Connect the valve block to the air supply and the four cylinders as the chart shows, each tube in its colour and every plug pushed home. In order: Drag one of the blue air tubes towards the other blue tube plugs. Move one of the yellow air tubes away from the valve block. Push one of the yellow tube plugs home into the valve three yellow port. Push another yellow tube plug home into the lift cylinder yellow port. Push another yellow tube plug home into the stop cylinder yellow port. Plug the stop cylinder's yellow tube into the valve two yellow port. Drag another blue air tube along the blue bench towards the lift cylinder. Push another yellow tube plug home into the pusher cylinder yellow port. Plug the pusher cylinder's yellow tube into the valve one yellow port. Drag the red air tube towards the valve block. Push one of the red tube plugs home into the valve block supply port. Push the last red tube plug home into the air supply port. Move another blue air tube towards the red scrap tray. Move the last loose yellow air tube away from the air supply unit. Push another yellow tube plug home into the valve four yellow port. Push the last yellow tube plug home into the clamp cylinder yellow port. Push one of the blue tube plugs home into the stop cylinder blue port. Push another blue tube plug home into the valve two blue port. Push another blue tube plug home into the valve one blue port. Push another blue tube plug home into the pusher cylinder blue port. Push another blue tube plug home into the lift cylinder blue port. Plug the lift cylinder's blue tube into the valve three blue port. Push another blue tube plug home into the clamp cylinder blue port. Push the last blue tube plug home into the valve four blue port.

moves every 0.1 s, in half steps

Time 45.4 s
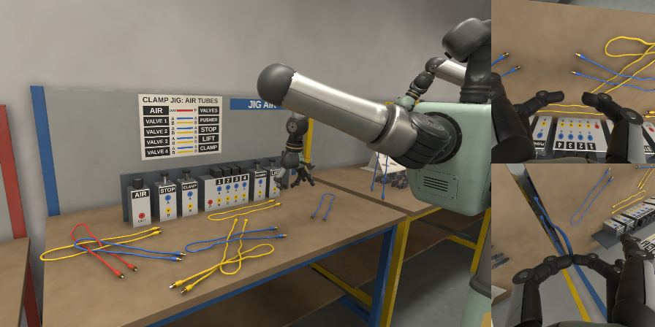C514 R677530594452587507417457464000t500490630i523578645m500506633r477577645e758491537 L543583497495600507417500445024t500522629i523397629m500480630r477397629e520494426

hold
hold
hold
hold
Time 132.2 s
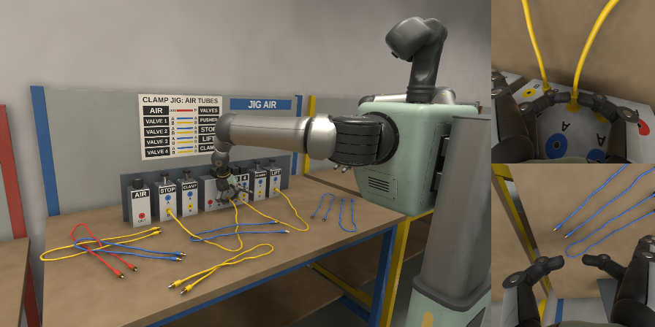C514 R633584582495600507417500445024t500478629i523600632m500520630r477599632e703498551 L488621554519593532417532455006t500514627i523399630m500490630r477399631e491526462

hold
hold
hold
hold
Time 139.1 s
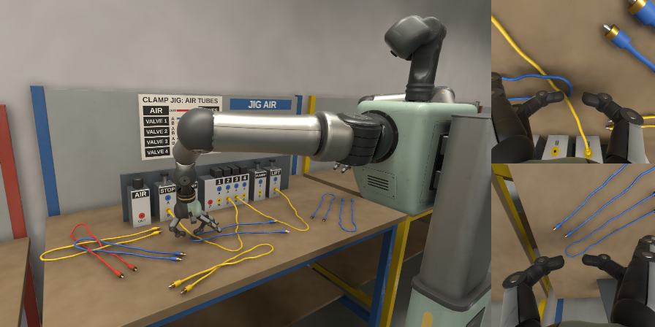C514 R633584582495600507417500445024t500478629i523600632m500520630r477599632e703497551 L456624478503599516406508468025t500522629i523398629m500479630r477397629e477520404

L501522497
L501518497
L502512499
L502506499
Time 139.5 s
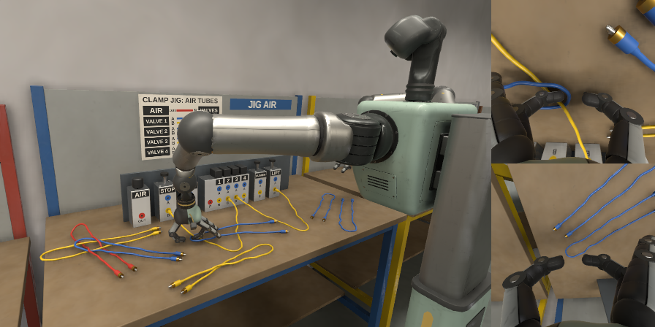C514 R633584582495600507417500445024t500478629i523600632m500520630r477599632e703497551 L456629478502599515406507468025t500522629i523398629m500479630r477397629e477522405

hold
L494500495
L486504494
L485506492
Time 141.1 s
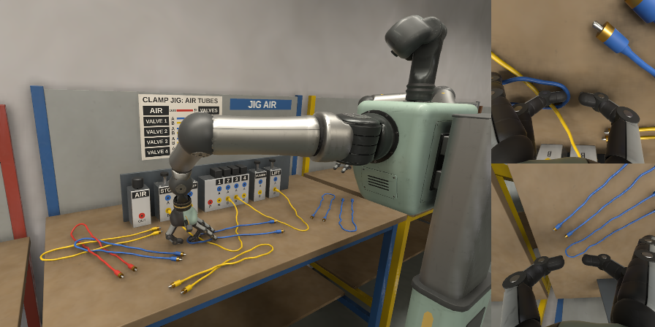C514 R633584582495600507417500445024t500478629i523600632m500520630r477599632e703497551 L452630477502599515406507468015t500517628i523398629m500484631r477397629e477522406

Lt500497501m500505500
Lt500497500m500505500
Lt500497500m500505500
Lt500497500m500505500
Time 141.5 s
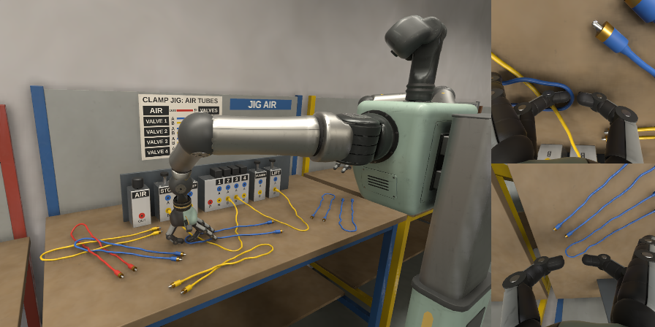C514 R633584582495600507417500445024t500478629i523600632m500520630r477599632e703497551 L452630477502599515406507468007t500514628i523398629m500489631r477397629e477522406

Lt500497500m500505500
Lt500497500m500505500
Lt500497500m500505500
Lt500496500m500500501
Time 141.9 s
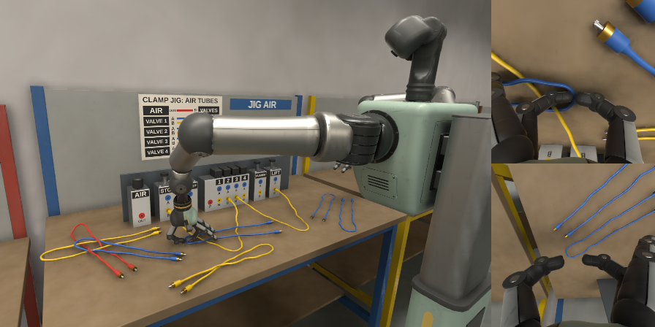C514 R633584582495600507417500445024t500478629i523600632m500520630r477599632e703497551 L452630477502599515406507468002t500512629i523398629m500492630r477397629e477522406

Lt500496500
Lt500499499m500504498r500501501
Lt500492494i500504503m500516490r500505504
Lt500485489i500506505m500526480r500506505
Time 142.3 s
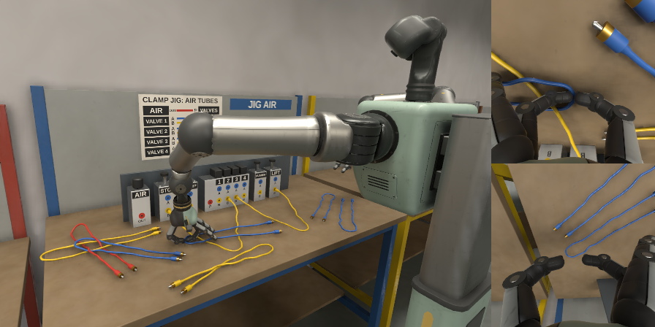C514 R633584582495600507417500445024t500478629i523600632m500520630r477599632e703497551 L452631477502599515406507468001t500511628i523398630m500492630r477398630e477522406

Lt500482486i500506505m500529476r500506505
Li500506505r500506505
Li500506505r500506505
Li500507505r500507505
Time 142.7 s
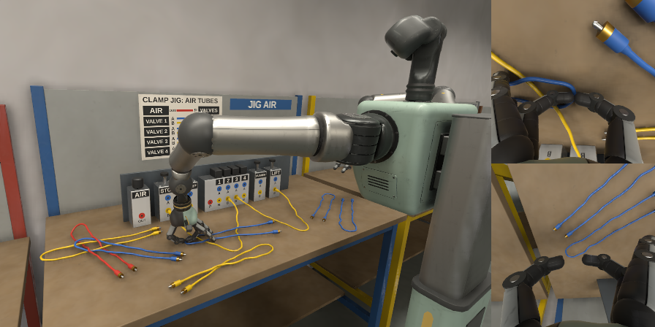C514 R633584582495600507417500445024t500478629i523600632m500520630r477599632e703497551 L452631477502599515406507468000t500511628i523405635m500494630r477405635e477522406

Lt500481486i500507504r500507505
Li500507504
Li500507504m500528476r500507504
Li500507504r500507504
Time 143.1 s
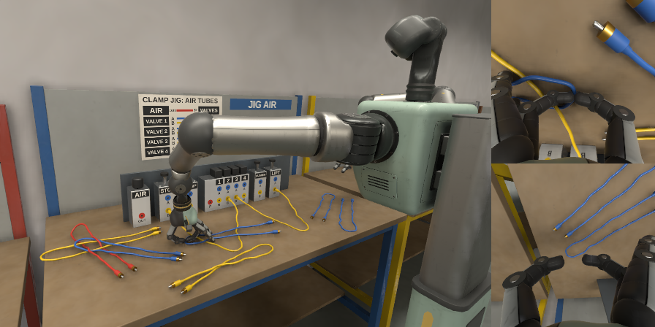C514 R633584582495600507417500445024t500478629i523600632m500520630r477599632e703497551 L453630477503599516406508468000t500511629i523408637m500494630r477407637e477522406

Lr500507504
L501504496i500507504r500507504
Li500507504
Lr500507504
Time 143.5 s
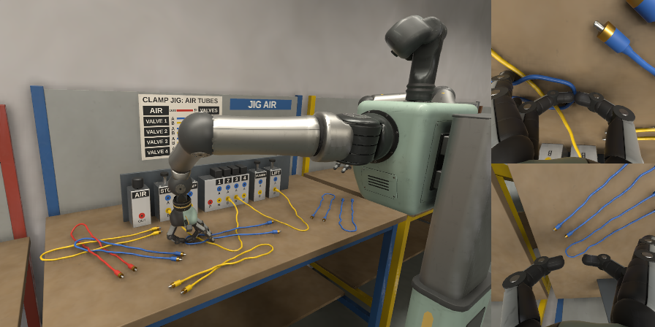C514 R633584582495600507417500445024t500478629i523600632m500520630r477599632e703497551 L453630478503599516406508468000t500511629i523410638m500494630r477410638e477522406

Lm500528475
Lr500507504
Lt500480485
hold
hold
hold
Lm500529475
hold
hold
Lr500507504
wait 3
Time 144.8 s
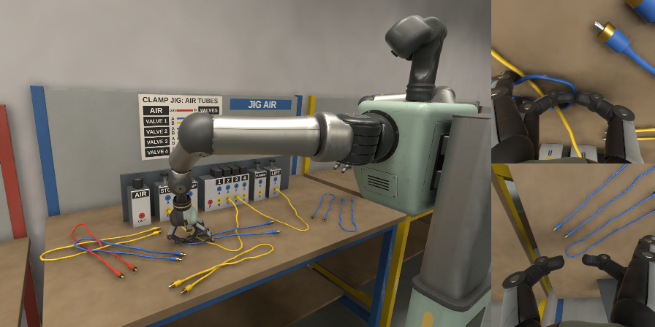C514 R633584582495600507417500445024t500478629i523600632m500520630r477599632e703497551 L453630478503599516406508468000t500511629i523410638m500494631r477411639e477522406

L501492496
L501476496
L499454496501500504500t500479484i500506503m500529474r500507504
L496434495503498501500t500480485i500505503m500528476r500507503
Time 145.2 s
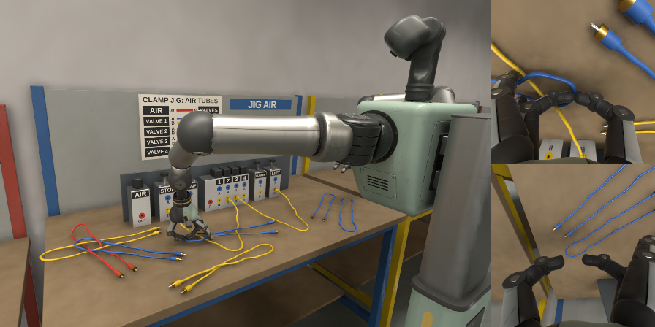C514 R633584582495600507417500445024t500478629i523600632m500520630r477599632e703497551 L452625477502599516406507468000t500511630i523415641m500494631r477417642e477521403

L491418492504498501500t500483488i500506503m500524481r500507503
L487408492506496500500t500487491i500506503m500520486r500507503
L487404492508496499500t500488492i500506503m500518488e508476472
L485400492508496499500r500502501e508476472
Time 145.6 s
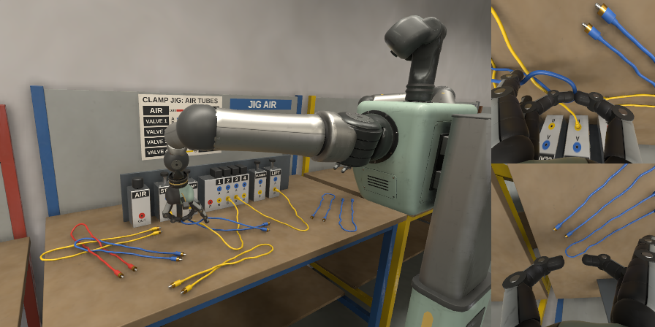C514 R633584582495600507417500445024t500478629i523600632m500520630r477599632e703497551 L449606476501598521406509466000t500510630i523420643m500494632r477424646e479516395

L487402492508496499500t500487491m500520486r500499500e507482477
L490400495508496499500t500485489m500522483e507482481
L494402495508496499500t500483487m500525480e506482486
L499400498510496499500t500481485i500501501m500527476
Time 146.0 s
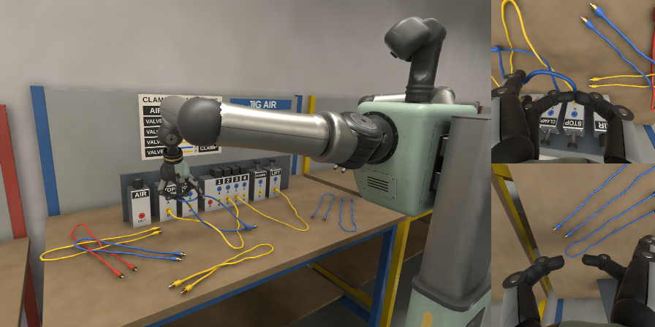C514 R633584582495600507417500445024t500478629i523600632m500520630r477599632e703498551 L447588475501596527407511464000t500510630i523422644m500494632r477423646e481513390

L504402501510496499500t500479484m500529474
L508400504510496499500t500479482m500530472r500499499
L508402506510496499500e507466496
L508398506512494498500t500479482e511448496
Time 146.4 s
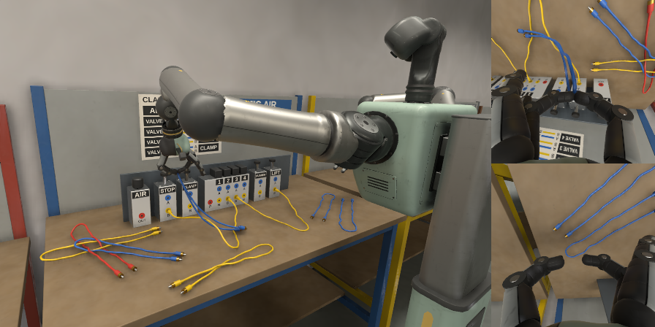C514 R633584582495600507417500445024t500478629i523600632m500520630r477599632e703497551 L447563476500594535409515462000t500510631i523422645m500494632r477423645e482509387

L510400505510496499500t500481485i500502500m500527477r500501500e514442498
L510400505510496499500t500484489i500504501m500523483r500505502e516446497
L508404506511496501500t500487491m500518487r500504502e516448499
L508406504511496501500t500485489i500501500m500521484r500501501e516452499
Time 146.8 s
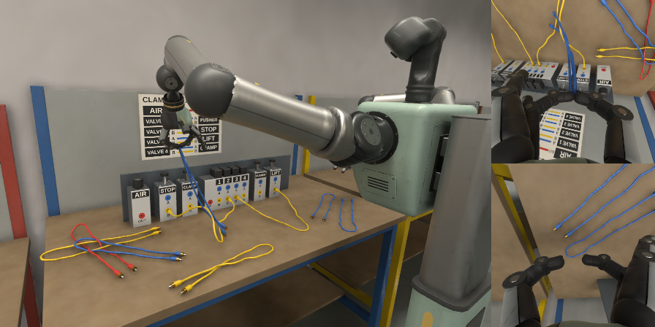C514 R633584582495600507417500445024t500478629i523600632m500520630r477599632e703498551 L449542477499590543410518460000t500510631i523425646m500494632r477426646e485497386

L508414504510496499500t500483487i500498500m500524480r500498500e516454503
L507424502508496499500t500482485m500527477r500497499e516458503
L507436502506496500500t500480484i500498499m500529475e514466504
L507448502506498500500t500478482m500531472e512472505
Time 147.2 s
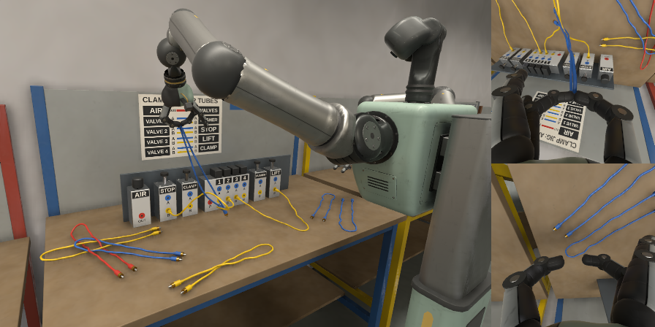C514 R633584582495600507417500445024t500478629i523600632m500520630r477599632e703497551 L450525478498587549412521458000t500510631i523423646m500495632r477423646e489489385

L504460501506498498500i500499499e509478503
L504470499m500531471
L504484499t500478481i500499500
L502494499501500502500
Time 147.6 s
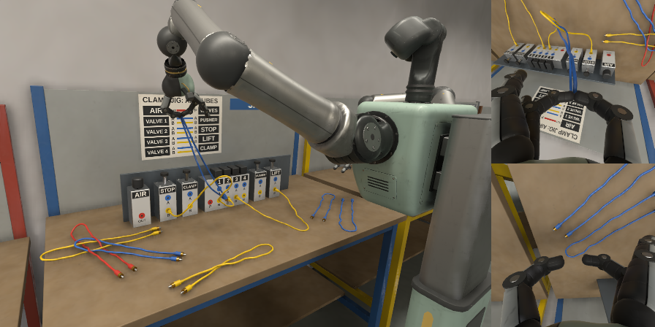C514 R633584582495600507417500445024t500478629i523600632m500520630r477599632e703497551 L450519479498586551412523458000t500510631i523423645m500495632r477423646e490485386

hold
hold
hold
hold
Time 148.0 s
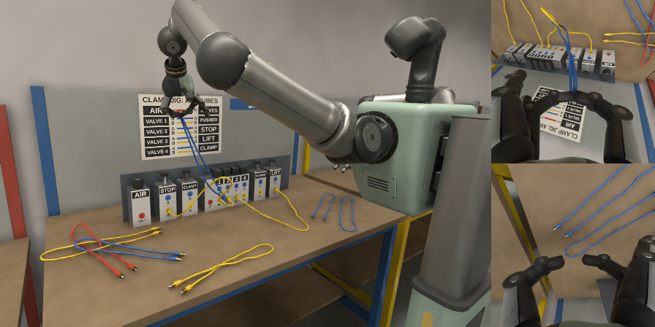C514 R633584582495600507417500445024t500478629i523600632m500520630r477599632e703497551 L450519479498586551412522458000t500510631i523422645m500495632r477423646e490486386

hold
hold
hold
L501494497502500499500
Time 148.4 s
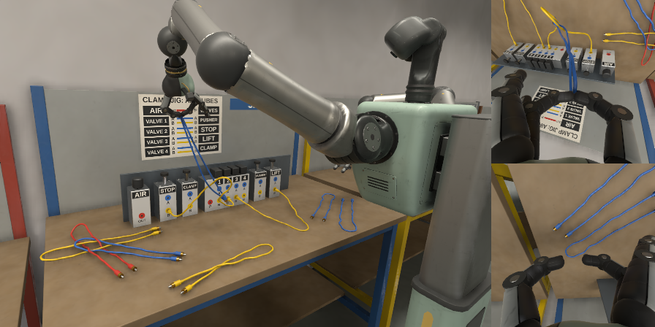C514 R633584582495600507417500445024t500478629i523600632m500520630r477599632e703497551 L450519479498586551412522458000t500510631i523422645m500495632r477423646e490486386

L499490498
L500486500504498499500
L500486500
L499488498504500501500
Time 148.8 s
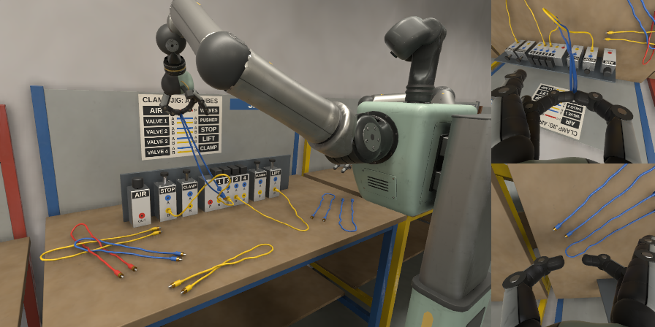C514 R633584582495600507417500445024t500478629i523600632m500520630r477599632e703497551 L450517479498585552413524458000t500510631i523422645m500495632r477423646e490485386

L499488498504500501500
L500486500
L500486500504500499500
L502486499
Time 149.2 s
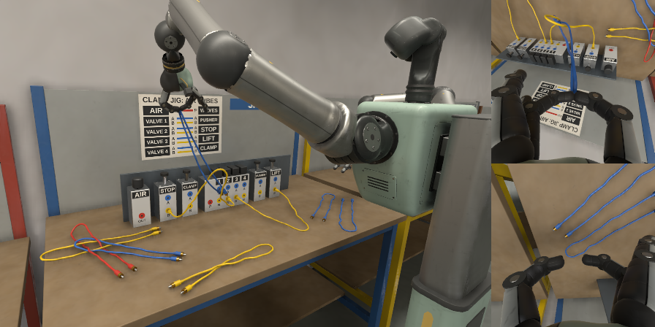C514 R633584582495600507417500445024t500478629i523600632m500520630r477599632e703497551 L449515479498584555413525459000t500510631i523422645m500495632r477423646e491485386

L501486497504498499500
L499486498
L500488500504500499500
L500488500
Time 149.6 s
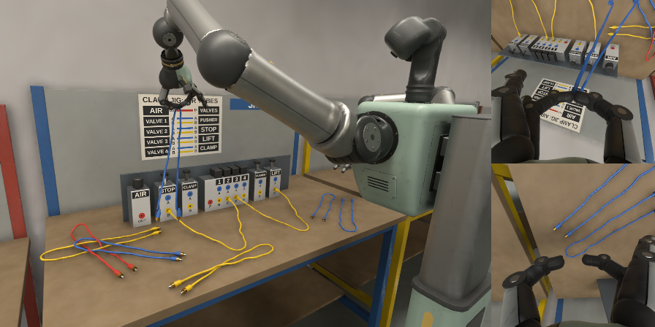C514 R633584582495600507417500445024t500478629i523600632m500520630r477599632e703497551 L449512480499582557413527459000t500510631i523422645m500495632r477423646e491485386

L500488500503498501500
L500486500504498501500
L499486498
L499488498504500499500
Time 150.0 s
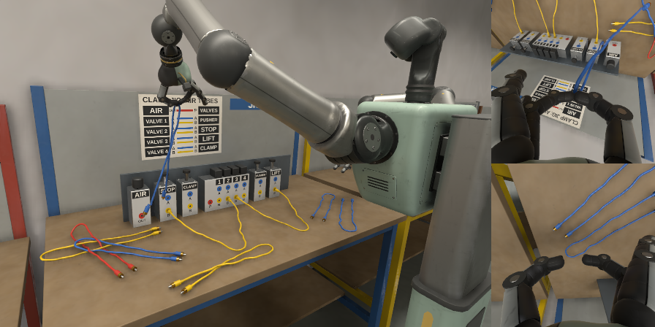C514 R633584582495600507417500445024t500478629i523600632m500520630r477599632e703497551 L448510480498581559413528459000t500510631i523422645m500495632r477423646e491485386

L500488500
L500488500504498499500t500479482m500530473
L500486500t500482486i500503501m500525479r500502501
L501488497504500499500t500485489i500505502m500521485r500504501
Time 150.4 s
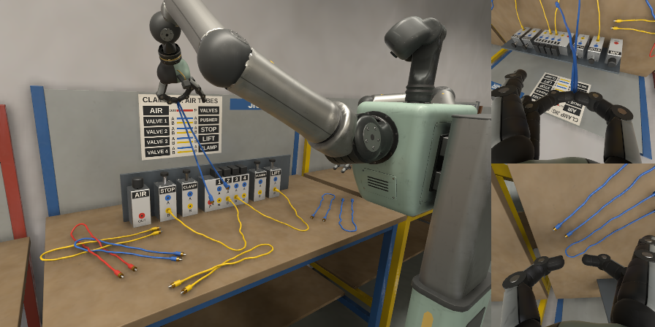C514 R633584582495600507417500445024t500478629i523600632m500520630r477599632e703497551 L447507480498580561414530459000t500510631i523423645m500495632r477423646e491484386

L501486497504500501500t500487491i500503501m500518488r500503501
L499486498i500500501r500501500
L500486500502498499500i500498499m500518487r500498499
L500488500504498499500i500498499r500497499
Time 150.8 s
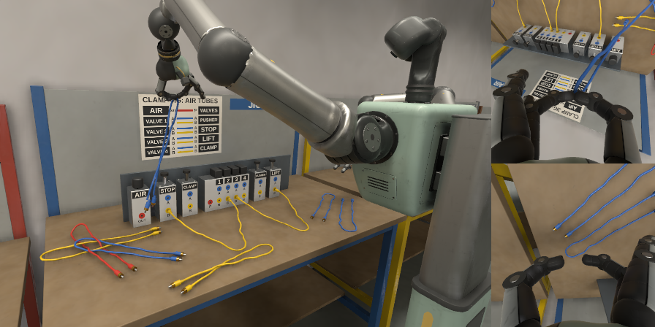C514 R633584582495600507417500445024t500478629i523600632m500520630r477599632e703497551 L447505480498578562414531459000t500510632i523425646m500495633r477426646e491484386

L500488500
L499488498504500499500i500498499
L500486500
L500488500504498499500
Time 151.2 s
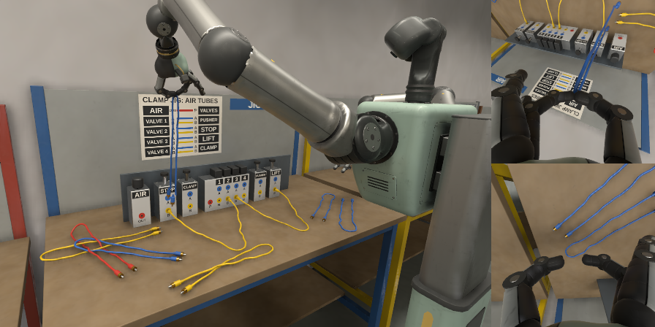C514 R633584582495600507417500445024t500478629i523600632m500520630r477599632e703497551 L446503481499577564415533459000t500510632i523423645m500495633r477423646e491483386

L502486499
L501486497504498501500t500486489m500520485r500499500
L499486498t500484488m500523482
L499488498504500499500t500482486m500525479
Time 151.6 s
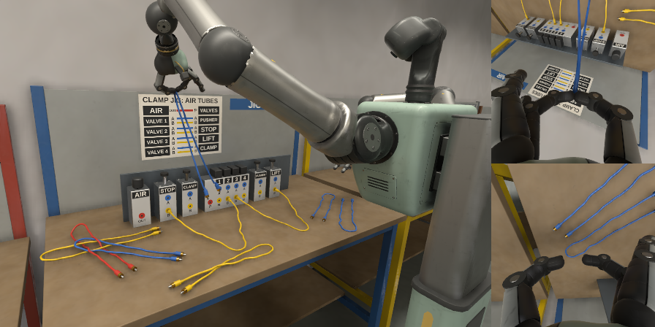C514 R633584582495600507417500445024t500478629i523600632m500520630r477599632e703497551 L446500481498575566415534459000t500510632i523423645m500495633r477422645e491483386

L500488500t500480484m500528476
L500488500504498499500t500478482m500530473
L500486500t500477480m500531470
L500486500504500501500
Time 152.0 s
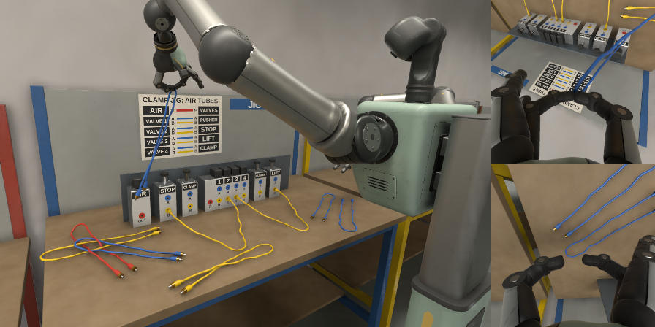C514 R633584582495600507417500445024t500478629i523600632m500520630r477599632e703497551 L445498481498573568416536459000t500510632i523423645m500495632r477422645e492483387

L502486499
L502488499502498499500
L500486500504498499500
L499488498
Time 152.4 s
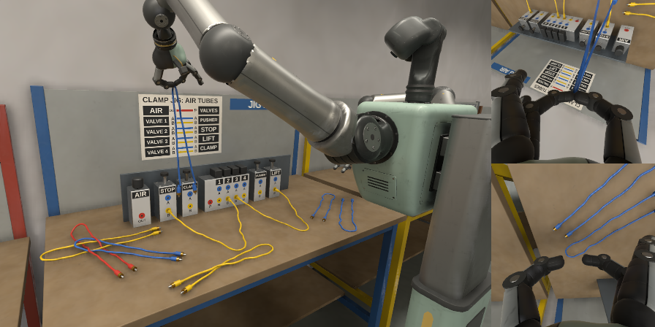C514 R633584582495600507417500445024t500478629i523600632m500520630r477599632e703497551 L445495482498572570416537460000t500510632i523423645m500495632r477422645e492482387

L499490498
hold
L504496499502500499500
L504498499t500480483i500501500m500528475
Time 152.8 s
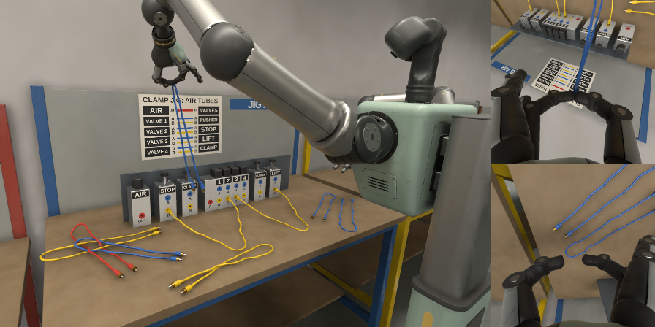C514 R633584582495600507417500445024t500478629i523600632m500520630r477599632e703497551 L444494482498571570416538460000t500510632i523423645m500495632r477422645e492482387

Lt500483487i500504502m500524481r500502501
Lt500486490m500519486r500503501
Lt500487490i500502501m500518487r500501500
Li500499500
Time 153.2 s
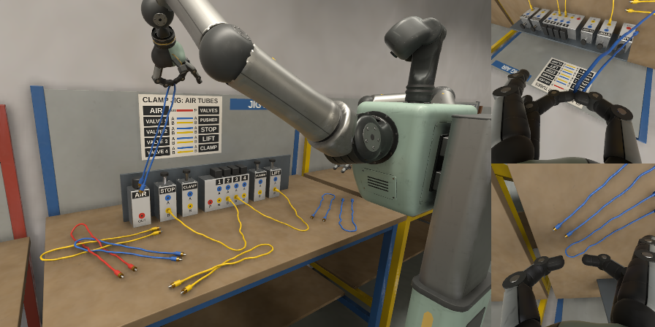C514 R633584582495600507417500445024t500478629i523600632m500520630r477599632e703497551 L444494482498571571417538460000t500510632i523426647m500495633r477424646e492482387

Li500498499
Li500497499
hold
hold
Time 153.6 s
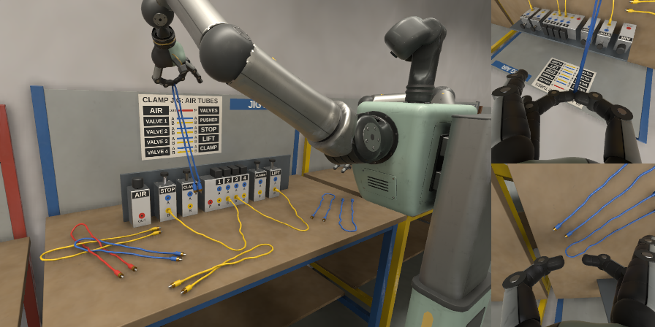C514 R633584582495600507417500445024t500478629i523600632m500520630r477599632e703497551 L444494482498571571417538460000t500510632i523423646m500495633r477423646e492482387

hold
hold
hold
hold
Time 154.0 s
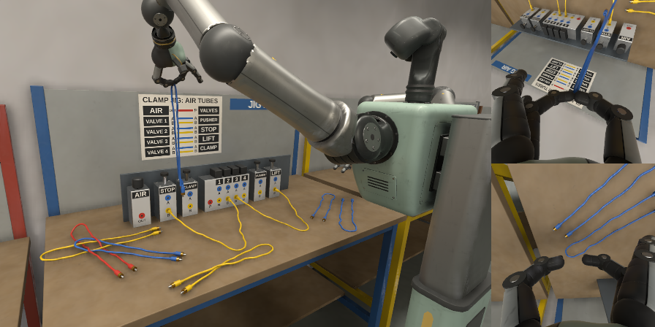C514 R633584582495600507417500445024t500478629i523600632m500520630r477599632e703497551 L444494482498571571417538460000t500510632i523423646m500495633r477423646e492482387

hold
Lr500499500
hold
hold
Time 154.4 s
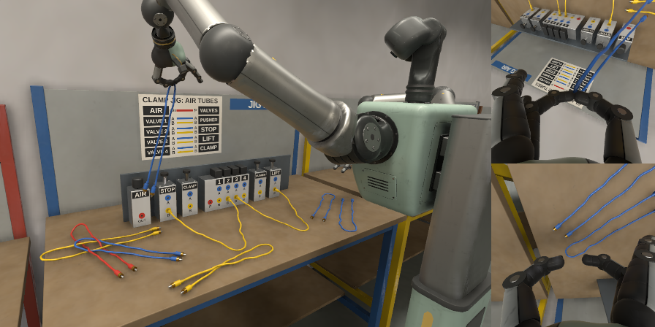C514 R633584582495600507417500445024t500478629i523600632m500520630r477599632e703497551 L444494482498571571417538460000t500510632i523423646m500495633r477422645e492482387

hold
hold
Lr500500499
hold
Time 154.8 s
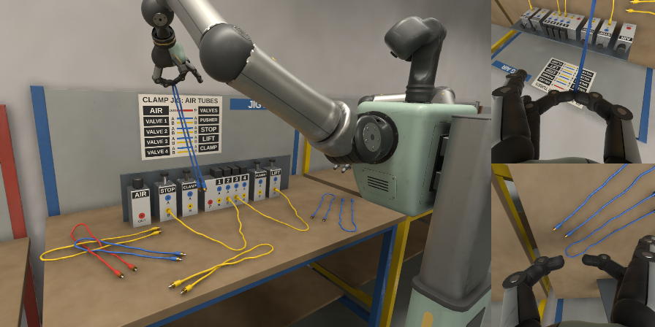C514 R633584582495600507417500445024t500478629i523600632m500520630r477599632e703497551 L444494482498571571417538460000t500510632i523423646m500495633r477422646e492482387

hold
hold
hold
hold
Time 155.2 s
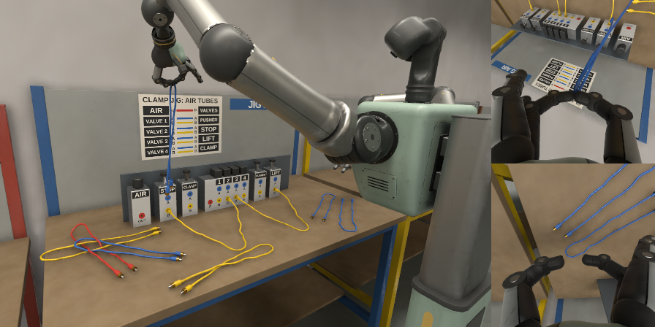C514 R633584582495600507417500445024t500478629i523600632m500520630r477599632e703497551 L444494482498571571417538460000t500510632i523423646m500495633r477422645e492482387

hold
hold
hold
hold
